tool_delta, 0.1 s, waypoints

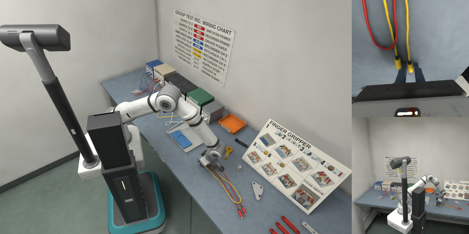R 171 1000 664, -22 94 26, -77 0 -64, 20. Base. Camera 1015, 0 68 73, 100 -1 0

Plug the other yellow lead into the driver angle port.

R502500499500500499500 B500500500
